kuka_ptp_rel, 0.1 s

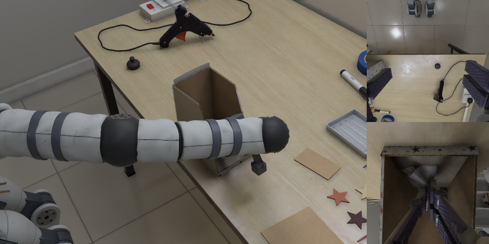R joints 116 47 58 37 -17 -90 -114, 510 -330 43, 0 76 -65, -100 -3 -3, 3. L joints 169 15 80 72 -39 -111 63, 339 59 380, 0 0 -100, 0 100 0, 120. Torso joints 372. Camera 131 -944 760, 32 67 -67, 86 -51 -10

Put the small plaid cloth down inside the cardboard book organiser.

R: GRIP(38.0)
